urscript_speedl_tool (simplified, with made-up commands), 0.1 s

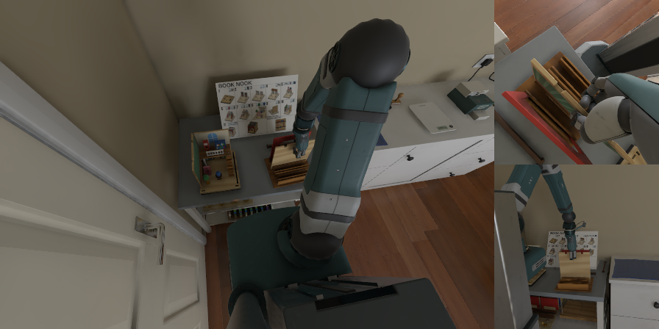R 209 700 513, -18 80 58, 23 60 -76, 0, tips 20 61 114, 23 75 99, 5 77 105. Base. Head -10 61. Camera 1652, 0 87 49, 100 0 0

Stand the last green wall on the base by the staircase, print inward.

speedl(in_tool([0.000, -0.036, -0.048, 0.00, 0.00, 0.00]), a=5)
rq_move(255)
set_thumb([0.000, 0.000, 0.000])
set_index([0.000, 0.000, 0.000])
set_middle([0.000, 0.000, 0.000])
set_base([0.000, 0.000, 0.00])
set_head([0.00, 0.00])
